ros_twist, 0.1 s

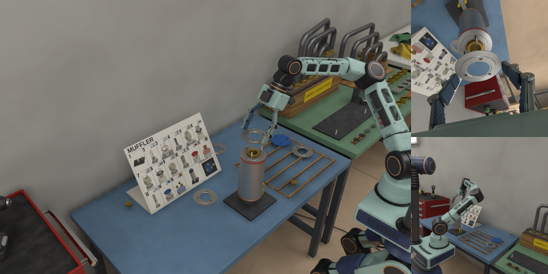R 483 322 365, 9 49 -87, -98 17 0, 105. Base. Camera -238 1251 1144, 60 -56 -57, -68 -73 0

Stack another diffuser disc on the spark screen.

twist: {linear: {x: 0.001, y: 0.001, z: -0.067}, angular: {x: 0.00, y: 0.00, z: 0.00}}
gripper: {position: 0.100}
cmd_vel: {linear: {x: 0.000, y: 0.000}, angular: {z: 0.00}}
